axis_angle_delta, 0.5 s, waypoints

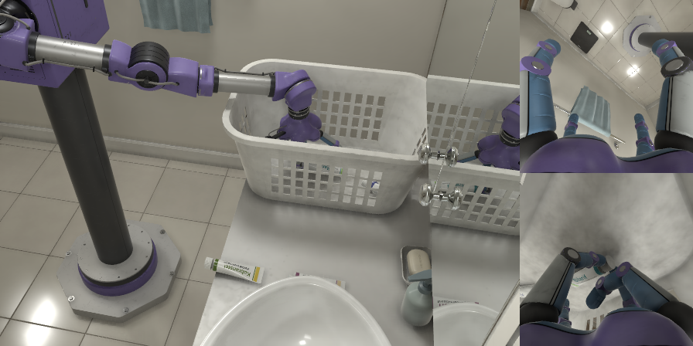R 778 -32 856, 9 0 -100, -7 100 0, 21, tips 0 -15 174, -26 0 113, -2 25 182, -140 0 161. L 328 364 1307, 0 0 -100, 0 -100 0, 195, tips 0 110 179, 110 0 179, 0 -110 179, -110 0 179. Camera 931 -1228 1968, -17 70 -70, 97 23 0

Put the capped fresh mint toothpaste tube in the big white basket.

right position: 0.0 0.0 0.0; rotation: -0.05 0.99 0.13 0.1; gripper: 3.7; thumb: 0.0 -1.1 -0.1; index: 0.0 0.0 0.0; middle: 0.0 0.7 0.0; ring: 0.0 0.0 -0.1
left position: 0.0 0.0 0.0
